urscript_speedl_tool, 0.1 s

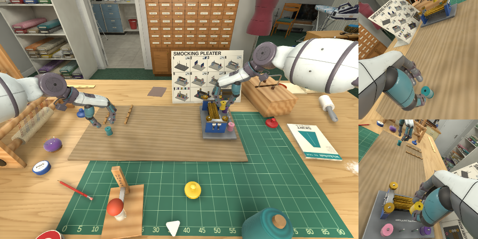R 209 437 616, 0 100 0, -93 0 38, 17, tips 21 40 153, 34 77 155, 8 78 154. L -345 500 552, 0 100 0, -77 0 -64, 34, tips 22 -31 153, 34 -85 155, 9 -85 154. Base. Head 0 41. Camera 583, 0 66 75, 100 0 0

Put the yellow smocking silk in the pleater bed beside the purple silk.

speedl(in_tool([-0.128, -0.068, 0.067, -0.02, 0.04, -0.15]), a=5) # right
rq_move(250) # right
set_thumb([0.000, 0.000, 0.000]) # right
set_index([0.000, 0.000, 0.000]) # right
set_middle([0.000, 0.000, 0.000]) # right
speedl(in_tool([-0.002, 0.001, -0.004, 0.00, 0.00, 0.00]), a=5) # left
rq_move(183) # left
set_thumb([0.000, 0.000, 0.000]) # left
set_index([0.000, 0.000, 0.000]) # left
set_middle([0.000, 0.000, 0.000]) # left
set_base([0.000, 0.000, 0.00])
set_head([0.00, 0.00])
